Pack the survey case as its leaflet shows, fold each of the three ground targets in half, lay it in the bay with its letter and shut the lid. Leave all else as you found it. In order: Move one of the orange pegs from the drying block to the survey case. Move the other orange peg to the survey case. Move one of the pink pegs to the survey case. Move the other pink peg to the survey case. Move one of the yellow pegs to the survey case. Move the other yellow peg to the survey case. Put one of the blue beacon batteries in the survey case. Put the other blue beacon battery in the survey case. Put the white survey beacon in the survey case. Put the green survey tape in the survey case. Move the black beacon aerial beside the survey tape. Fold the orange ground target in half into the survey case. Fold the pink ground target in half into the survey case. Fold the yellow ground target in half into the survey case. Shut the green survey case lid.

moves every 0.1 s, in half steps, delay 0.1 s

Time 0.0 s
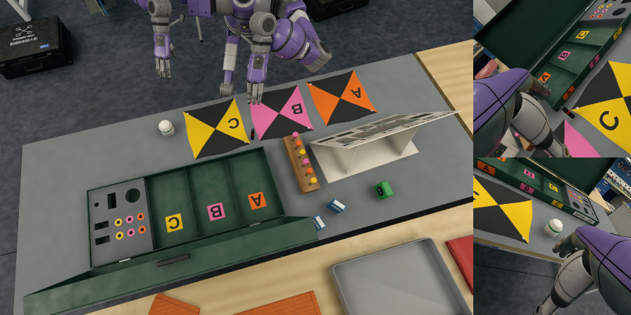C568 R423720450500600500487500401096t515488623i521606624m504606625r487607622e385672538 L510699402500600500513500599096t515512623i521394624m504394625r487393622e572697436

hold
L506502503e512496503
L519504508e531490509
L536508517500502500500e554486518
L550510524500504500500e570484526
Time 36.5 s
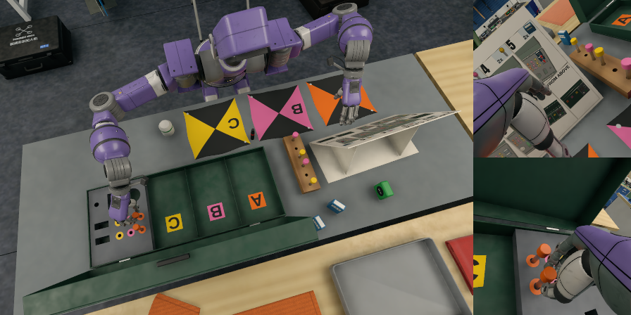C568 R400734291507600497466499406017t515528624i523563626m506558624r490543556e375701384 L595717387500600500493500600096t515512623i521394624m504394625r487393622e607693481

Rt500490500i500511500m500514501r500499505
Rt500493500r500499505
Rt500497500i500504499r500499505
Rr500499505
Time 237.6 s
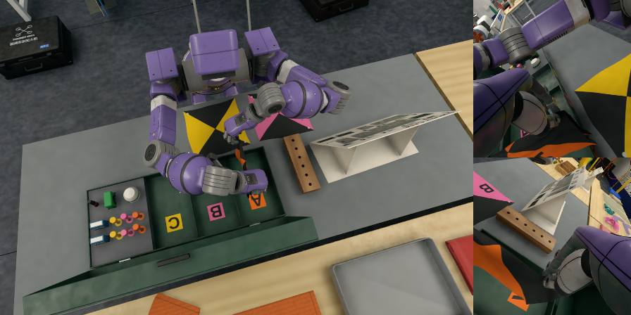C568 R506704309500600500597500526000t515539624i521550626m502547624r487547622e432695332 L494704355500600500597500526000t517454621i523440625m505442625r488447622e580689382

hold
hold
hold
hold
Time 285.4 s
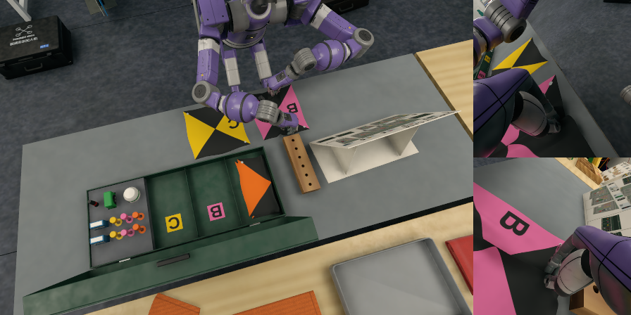C568 R547751386501600500598499518000t516542622i521556624m504558624r487554622e463724414 L537749433499600500597501522000t513463625i517451625m506455563r489457556e627714468

L500494500
L500496500t506476492i503516492
hold
hold
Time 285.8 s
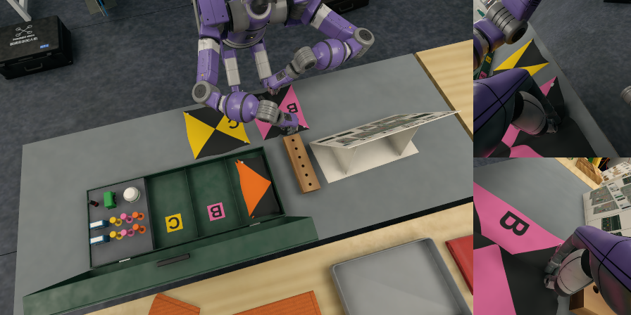C568 R547751386501600500598499518000t516542622i521556624m504558624r487554622e463724414 L537747433499600500597501522000t508455623i519459622m506455563r489457556e627713467

L500500500i502510495
hold
Lt509487495
Lt507505502i498490504m500501503r500501502
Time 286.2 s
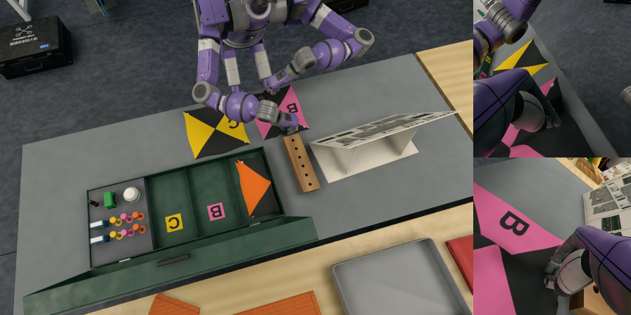C568 R547751386501600500598499518000t516542622i521556624m504558624r487554622e463724414 L537747433499600500597501522000t508453622i519460622m506455563r489457556e627713467

Lm500501506r501502505
Lm500501508r501503507
Lt508502501m500500507r500502506
Lt509485495i502510496m500500502r500500501
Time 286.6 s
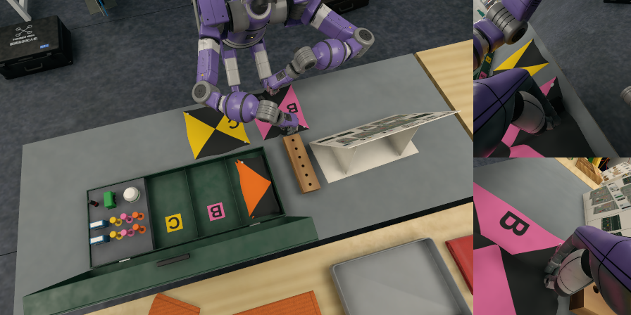C568 R547751386501600500598499518000t516542622i521556624m504558624r487554622e463724414 L537747433499600500597501522000t507455623i518456623m506457570r490459562e627713467

L498496500t509492497i501503498r500499500
L496494499t508506501i499489502m500500501r500500502
L494490497500500502500t507516502i498483502m500500503r500501503
L493486495t507517503i497478504m500500503r500501503
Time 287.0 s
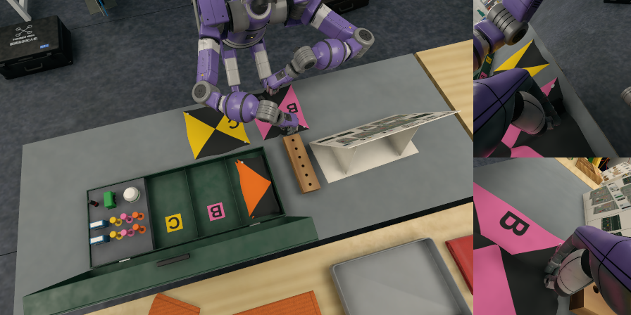C568 R547751386501600500598499518000t516542622i521556624m504558624r487554622e463724414 L536746432499600500597501522000t508456621i518456621m506457572r490460565e626712467

L493486495500500502500
L493486495500500502500
L494490497i499498500
L496494497500500502500
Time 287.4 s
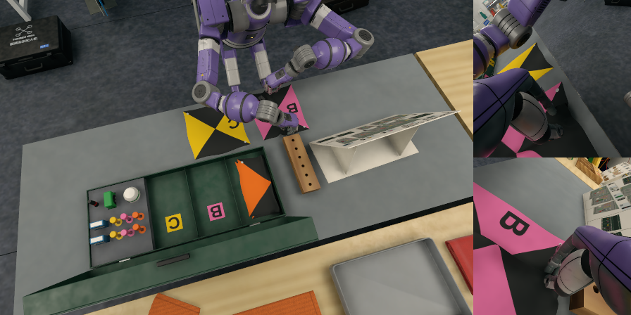C568 R547751386501600500598499518000t516542622i521556624m504558624r487554622e463724414 L535743432498600499597503522009t515471625i516436626m506456574r490460566e626712465

L498496498
hold
L500500500
hold
Li500499500
Lt500504500i500493501m500500504r500500501
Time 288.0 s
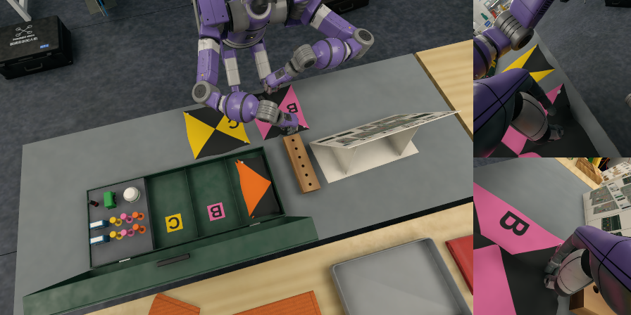C568 R547751386501600500598499518000t516542622i521556624m504558624r487554622e463724414 L534743431497600499597503522010t515471625i515436625m506456574r490460566e625712465

Lt500516502i501482502m499498519r500502513
Lt500530501i500469501m497478542r498489539
Lt501532499i504468498m496446544r497453553
Lt500525496i505478496m499447528r496436539
